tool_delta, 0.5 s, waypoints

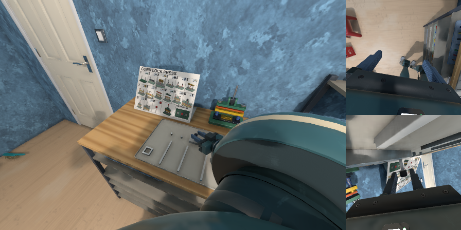R 120 476 442, -52 30 80, -84 0 -55, 34. L -448 281 -38, -14 98 11, 62 0 79, 110. Base. Head -42 38. Camera 1357, 0 62 79, 100 0 0

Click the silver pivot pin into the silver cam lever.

R499501500500500500466 B500500500 E500500
